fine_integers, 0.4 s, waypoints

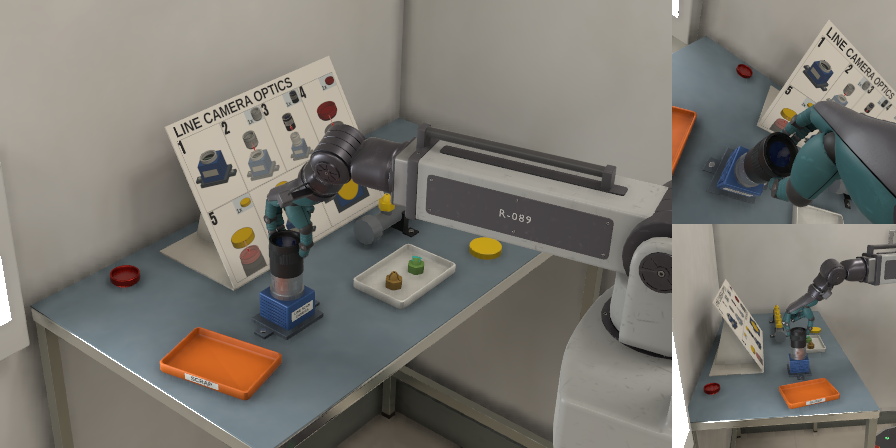R 646 -15 146, 1 0 -100, 92 -39 1, 44, tips 8 17 121, 24 77 123, 6 75 122, -8 29 64, -17 31 57. Camera -175 1270 1079, 43 -75 -51, -87 -50 1
64587,-1499,14590,26168,17260,62,4438,758,1676,12125,2363,7733,12286,567,7495,12236,-782,2890,6419,-1707,3114,5658

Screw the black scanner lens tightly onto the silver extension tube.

64566,-999,14590,26356,17042,35,3190,701,1608,12130,2360,7738,12292,572,7535,12234,-830,2940,6420,-1657,3114,5732
